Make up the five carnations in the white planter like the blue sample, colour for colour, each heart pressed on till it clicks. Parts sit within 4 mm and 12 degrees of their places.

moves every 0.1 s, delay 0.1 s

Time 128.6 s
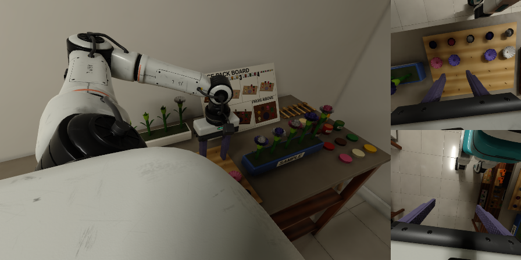C539 R576563214500600500464500593128e590529148 L517629358500600500407500463064e447540357 E569539

L505524489
L501518497
L499509501
L500503501
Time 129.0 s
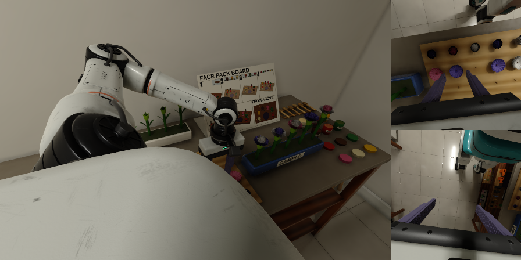C539 R576563214500600500464500593128e590529148 L519639354500600500407500463064e450543358 E569539

hold
hold
L499507499
L498515498
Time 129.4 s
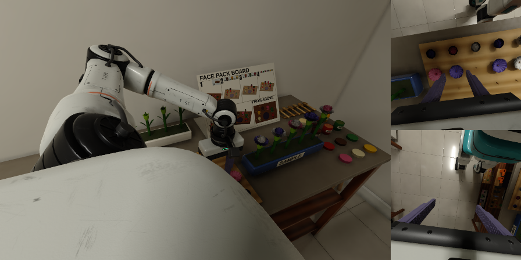C539 R576563214500600500464500593128e590529148 L519640354500600500407500463064e450543358 E569539

L499516499
L499513499
L500511500500499500500
L500509500
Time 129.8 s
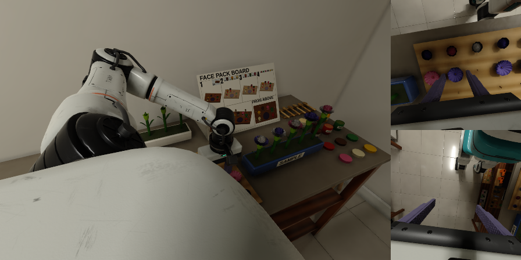C539 R576563214500600500464500593128e590529148 L519647354500600500407500462064e452546358 E569539

hold
L500501500
hold
L500500500500500500460
L500500500500500500460
L500500500500500500460
hold
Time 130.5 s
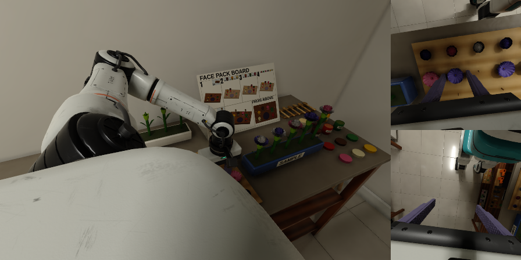C539 R576563214500600500464500593128e590529148 L519648354500600500407500462064e452547358 E569539

L500500500500500500460
L500500500500500500490
L500500500500500500490
L500500500500500500490
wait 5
L500490500
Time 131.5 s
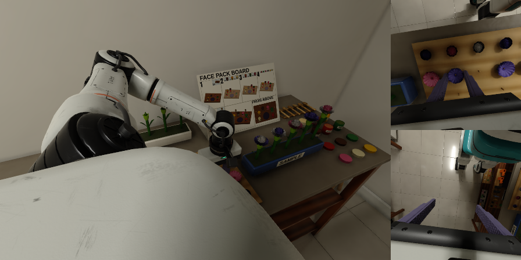C539 R576563214500600500464500593128e590529148 L519648354500600500407500462049e452547359 E569539

L499480502
L493472510
L486469519
L478470527
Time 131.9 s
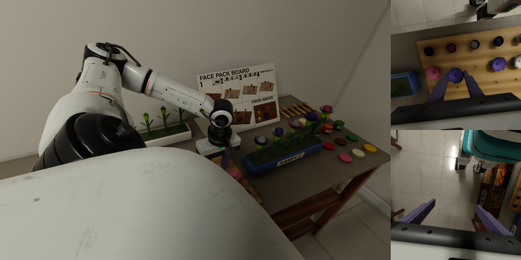C539 R576563214500600500464500593128e590529148 L517638357500600500407500462049e449542358 E569539

L472473533e475477488
L470473535500501500500e477481487
L470472535
L472472535
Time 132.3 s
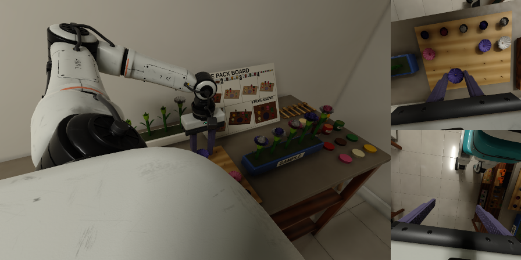C539 R576563214500600500464500593128e590530148 L504626371501600500407501463049e438532352 E569539

L473472535
L473471536
L472469537
L472470536
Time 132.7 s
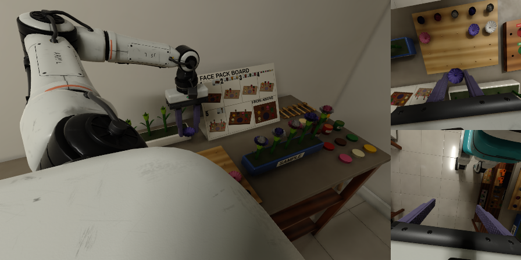C539 R576563214500600500464500593128e590529148 L492613387501600500407501463049e432527348 E569539

L472471536
L472472536
L472473536e503505503
L470477538501501501500
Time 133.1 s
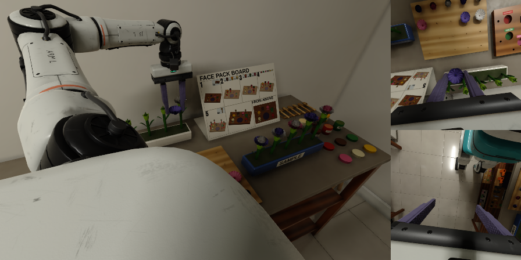C539 R576563214500600500464500593128e590529148 L478598405501600499407501463049e431526347 E569539

L470483539
L476498530
L484512519
L492517509
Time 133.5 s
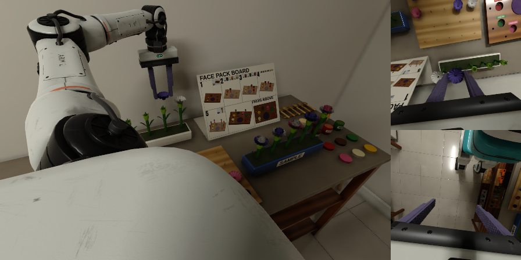C539 R576563213500600500464500593128e590529148 L468595417501600499407500464049e435528350 E569539

L497514502
L499507500
L500502500
hold
